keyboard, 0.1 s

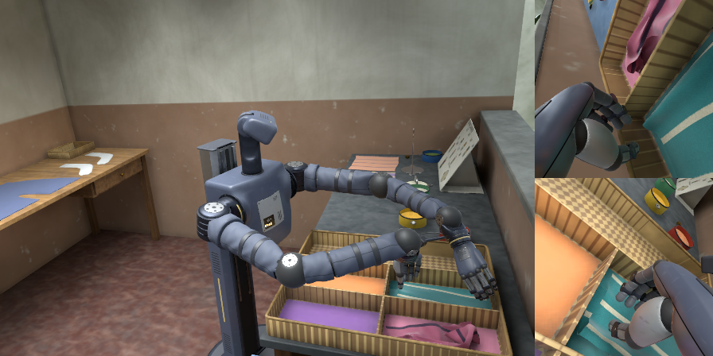R 342 771 1106, 0 100 1, 32 -1 95, 25, tips 15 27 124, 21 67 125, 4 67 125, -12 67 122, -28 69 109. L 543 769 1024, 49 85 -19, 33 1 94, 24, tips 15 -27 124, 21 -66 125, 4 -67 125, -12 -67 122, -28 -68 109. Base. Camera 1630, -3 34 94, 100 8 0

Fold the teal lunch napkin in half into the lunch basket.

R> d1 r11 w3 x1 L> d1 r11 w1
